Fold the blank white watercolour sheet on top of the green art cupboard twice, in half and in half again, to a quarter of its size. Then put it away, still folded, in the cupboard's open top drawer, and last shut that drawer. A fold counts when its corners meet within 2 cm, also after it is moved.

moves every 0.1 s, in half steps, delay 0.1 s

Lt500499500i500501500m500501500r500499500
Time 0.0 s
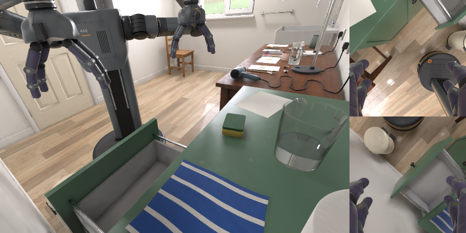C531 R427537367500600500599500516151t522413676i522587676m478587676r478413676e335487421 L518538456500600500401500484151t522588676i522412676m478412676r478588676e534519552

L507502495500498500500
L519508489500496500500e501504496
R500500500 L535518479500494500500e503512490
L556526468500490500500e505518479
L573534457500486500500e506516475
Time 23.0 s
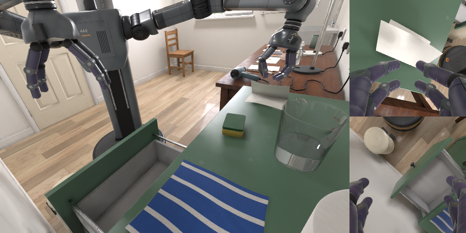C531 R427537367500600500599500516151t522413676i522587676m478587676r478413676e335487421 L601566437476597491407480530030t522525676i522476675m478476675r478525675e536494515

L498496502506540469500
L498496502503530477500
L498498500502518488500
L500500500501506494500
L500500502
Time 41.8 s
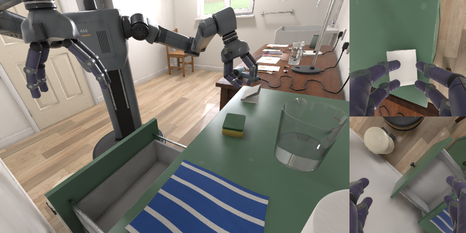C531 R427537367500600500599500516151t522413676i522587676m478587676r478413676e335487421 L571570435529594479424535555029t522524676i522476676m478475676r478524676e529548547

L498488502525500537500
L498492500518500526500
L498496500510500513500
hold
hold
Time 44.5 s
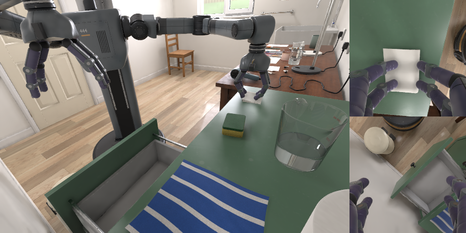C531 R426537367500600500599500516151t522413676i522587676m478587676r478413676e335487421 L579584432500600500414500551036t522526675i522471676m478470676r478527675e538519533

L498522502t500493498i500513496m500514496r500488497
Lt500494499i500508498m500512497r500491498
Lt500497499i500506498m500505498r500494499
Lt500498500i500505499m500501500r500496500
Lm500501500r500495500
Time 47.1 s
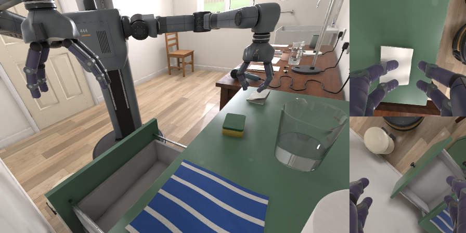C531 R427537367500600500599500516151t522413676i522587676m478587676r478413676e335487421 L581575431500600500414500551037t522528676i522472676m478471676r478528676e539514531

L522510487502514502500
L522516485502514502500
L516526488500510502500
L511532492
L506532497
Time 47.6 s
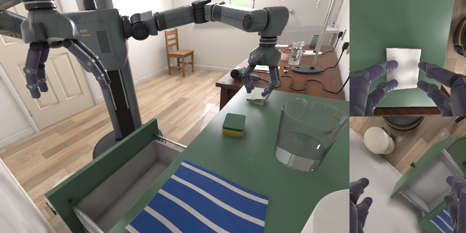C531 R427537367500600500599500516151t522413676i522587676m478587676r478413676e335487421 L585578428498600502420498559039t522529676i522471676m478471676r478530676e538501523

L502528498
L500524500
L498522500
L500526500t501501500m500500499
L500530500i500499499
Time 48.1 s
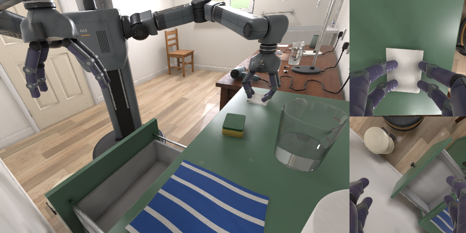C531 R426537367500600500599500516151t522413676i522587676m478587676r478413676e335487421 L586584428499600501420498560039t522529676i522471676m478470676r478530675e538500521

hold
Li500499500r500499501
L500528502t500499500i500503500m500503500r500498500
Lt500496499i500508499m500508499r500493499
Lt500492498i500513497m500512497r500488497
L500532500m500512497
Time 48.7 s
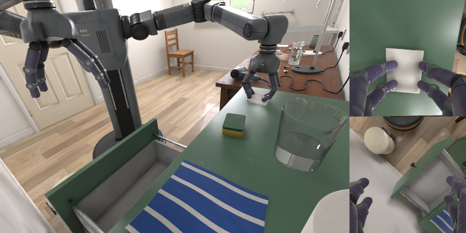C531 R426537367500600500599500516151t522413676i522587676m478587676r478413676e335487421 L586584428499600501420498560039t522529675i522471675m478470675r478530675e538499521

L500536500503500504500r500488498
Lr500489498
L500536502i500510498m500511498
Lr500488498
hold
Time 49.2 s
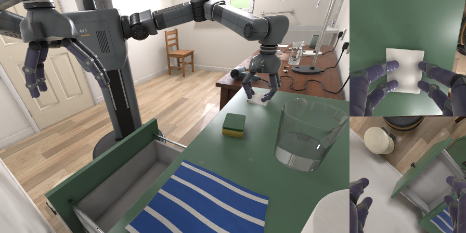C531 R426537367500600500599500516151t522413676i522587676m478587676r478413676e335487421 L586584427498600502420497560036t522529675i522473674m478471674r478531675e537498519

Li500505502m500505502
hold
hold
Li500506501m500506501
Li500507500m500507500
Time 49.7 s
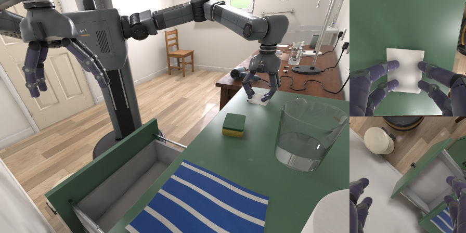C531 R426536367500600500599500516151t522413676i522587676m478587676r478413676e335487421 L587584427499600501420499560034t522528675i522474676m478472676r478531675e537499520

hold
Li500507500m500507500
hold
Li500508500m500508500
hold
Lm500508499
Lm500509499
hold
Lm500508500
Li500509499m500509499
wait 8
Lt500497500i500509497m500510497r500494499
L497538505501500504500t500493499i500516495m500516495r500487497
Lt500488497i500521492m500522492r500481495
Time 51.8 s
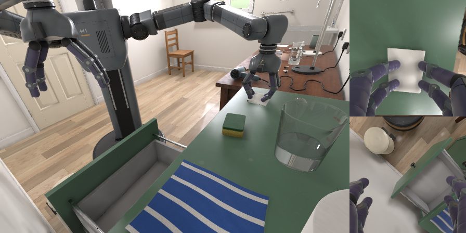C531 R426536367500600500599500516151t522413676i522587676m478587676r478413676e335487421 L587584427500600501420500560034t522529676i522476677m478474677r478533676e537499520

Li500521492m500522492r500480495
hold
L500536502500498502500i500515495m500519494
Li500511496m500516495r500483496
Lt501493498i500509497m500514496r500485497
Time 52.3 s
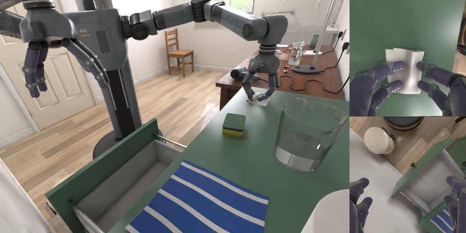C531 R426536367500600500599500516151t522413676i522587676m478587676r478413676e335487421 L586584427499600501420499560020t522525675i522487673m478480675r478530675e538499520

Lt501494499i500506498m500512497r500487498
Lt500491498i500511496m500516495r500482496
L503536504t500490497i500512495m500518494r500481495
hold
Lm500516495r500482496
Lt500492498i500508496m500515495r500483496
Li500507497r500484496
Lt500493499m500513496r500485497
L504506497500500500500t500494499i500505498m500512497r500486498
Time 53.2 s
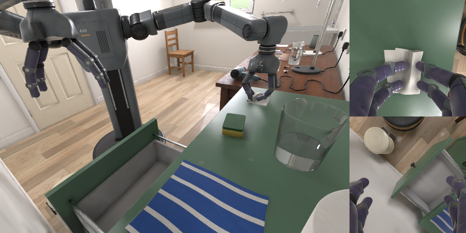C531 R426536367500600500599500516151t522413676i522587676m478587676r478413676e335487421 L586584427499600501420498560015t522524674i522489673m478482674r478529674e537499520

L504510499t500497499i500502499m500508498r500490498
L504520501498498500500t500498500i500500501m500506499r500493499
L501506506t500499500i500499501m500504499r500495499
L501486506t500500501i500498501m500503500r500496500
L501472504r500497500
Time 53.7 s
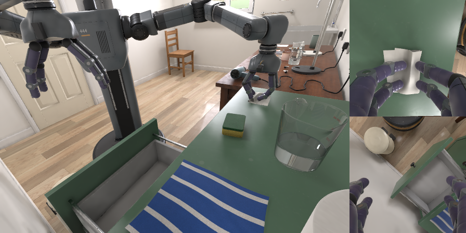C531 R426537367500600500599500516151t522413676i522587676m478587676r478413676e335487421 L586584427499600501420498560016t522523675i522488674m478482675r478527675e538499521

L497460505498500498500t500500501i500499501m500503500r500498500
L493462505
L493474505500500498500
L496488503500500498500t500498500i500494501m500495501r500497501
Li500493501m500494501r500496501
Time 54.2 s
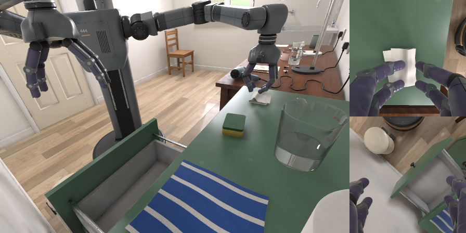C531 R427537367500600500599500516151t522413676i522587676m478587676r478413676e335487421 L585575428500600500420500560018t522524676i522486675m478485675r478525675e538503526

hold
Lm500497500r500498500
L498498500
L500498500
R500500500 L500498500
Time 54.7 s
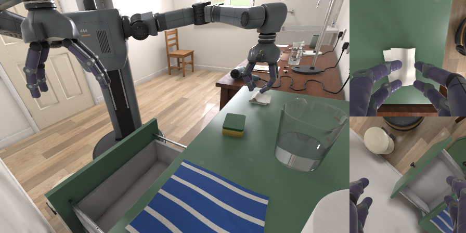C531 R427537367500600500599500516151t522413676i522587676m478587676r478413676e335487421 L585575428500600500420500560023t522522676i522479676m478479676r478522676e538504526

L500498500
hold
hold
hold
L500500498500498500500t500508500i500492500m500492500r500508500
L499502496500496500500t500516500i500483500m500484500r500516500
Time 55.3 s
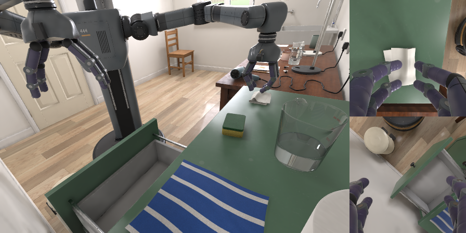C531 R427537367500600500599500516151t522413676i522587676m478587676r478413676e335487421 L585574428500600500420500560023t522522676i522479676m478479676r478522676e538503526

L501502492500494500500
L500502488500494500500
L500502486500492500500
L500504486500492500500
L500504488500492500500
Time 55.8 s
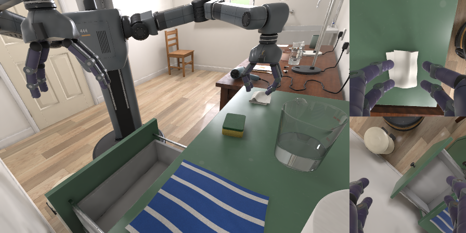C531 R427537367500600500599500516151t522413676i522587676m478587676r478413676e335487421 L585575426500600500417500556055t522537676i522463676m478463676r478537676e537499523

L500502486500492500500
L498504488500494500500
L501506490498496500500
L501510496
L500512500
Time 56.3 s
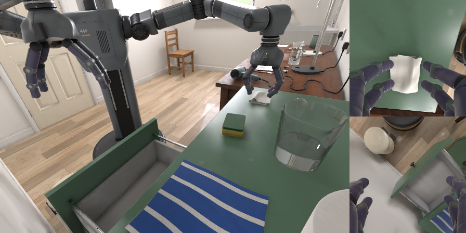C531 R427537367500600500599500516151t522413676i522587676m478587676r478413676e335487421 L585576423500600501414500550056t522537676i522462676m478463676r478538676e537495518

L498516500
L500516500
L500514500
L500514500
L500516500
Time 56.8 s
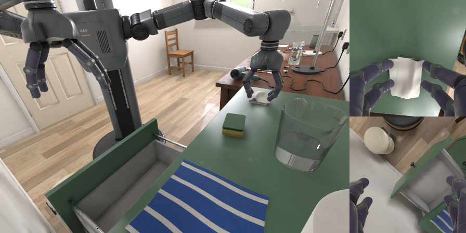C531 R427537367500600500599500516151t522413676i522587676m478587676r478413676e335487421 L586581422500600500413500550056t522537676i522462676m478463676r478538676e537496517

L500516500
L498516500
L498518500
L500518500t501501501
L502518500
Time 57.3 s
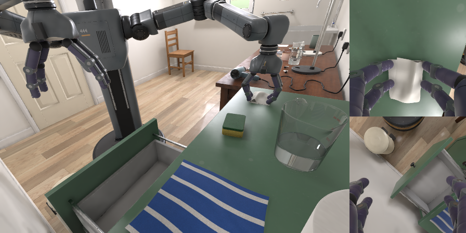C531 R427537367500600500599500516151t522413676i522587676m478587676r478413676e335487421 L585584422500600500413500550055t522537675i522462676m478462676r478537676e537496517

L502518500
L500518502
hold
hold
L500518502502498500500t500499500i500503499m500502500r500497500
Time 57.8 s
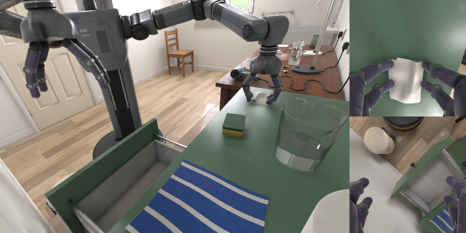C531 R427537367500600500599500516151t522413676i522587676m478587676r478413676e335487421 L586584422500600499413500550055t522537676i522463676m478463676r478537676e537496516

Lt500495499i500508498m500507499r500492499
L500520502t500492499i500513498m500512498r500488498
Lt500492499i500513498m500513498r500487498
L500520502t500492499
Lt500494499i500506499m500509499r500489498
